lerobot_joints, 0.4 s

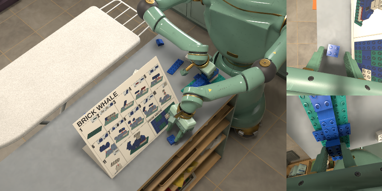R joints 121 19 -101 101 152 -97 123, 424 -21 923, -30 8 -95, -28 -96 1, 30. L joints 108 -1 -95 41 109 -76 40, 739 -4 896, 39 -18 -90, -43 -90 0, 47. Torso joints 198. Base. Camera 1298 337 2179, -42 -36 -83, -54 84 -8
{"right_j1.pos": 121.2, "right_j2.pos": 18.7, "right_j3.pos": -100.8, "right_j4.pos": 101.0, "right_j5.pos": 151.7, "right_j6.pos": -96.7, "right_j7.pos": 122.9, "right_grip.pos": 28, "left_j1.pos": 107.9, "left_j2.pos": -1.2, "left_j3.pos": -95.0, "left_j4.pos": 41.1, "left_j5.pos": 108.8, "left_j6.pos": -75.9, "left_j7.pos": 39.9, "left_grip.pos": 43, "t1.pos": 198.1, "forward.pos": 0.0, "left.pos": 0.0, "turn_left.pos": 0.0}

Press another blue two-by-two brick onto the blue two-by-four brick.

{"right_j1.pos": 121.0, "right_j2.pos": 18.9, "right_j3.pos": -101.0, "right_j4.pos": 101.6, "right_j5.pos": 151.2, "right_j6.pos": -96.3, "right_j7.pos": 123.1, "right_grip.pos": 19, "left_j1.pos": 107.8, "left_j2.pos": -1.1, "left_j3.pos": -95.0, "left_j4.pos": 41.1, "left_j5.pos": 108.8, "left_j6.pos": -75.9, "left_j7.pos": 39.8, "left_grip.pos": 43, "t1.pos": 198.1, "forward.pos": 0.0, "left.pos": -0.1, "turn_left.pos": 0.0}
